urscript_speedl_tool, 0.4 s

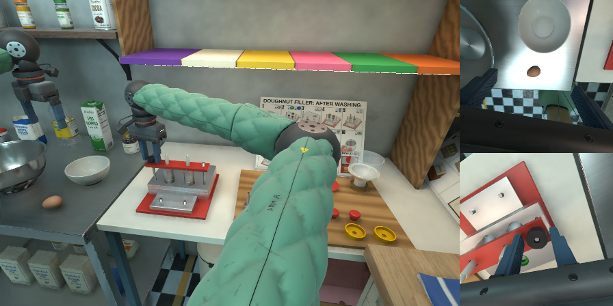R -257 405 691, 0 100 0, -93 0 38, 39. L -555 280 689, 0 100 0, 95 0 -32, 110. Base. Camera 551, 0 49 87, 100 -1 0

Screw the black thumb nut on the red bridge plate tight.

speedl(in_tool([0.000, 0.001, 0.000, 0.00, 0.00, -0.56]), a=5) # right
rq_move(209) # right
speedl(in_tool([0.000, 0.000, 0.000, 0.00, 0.00, 0.00]), a=5) # left
rq_move(0) # left
set_base([0.000, 0.000, 0.000])
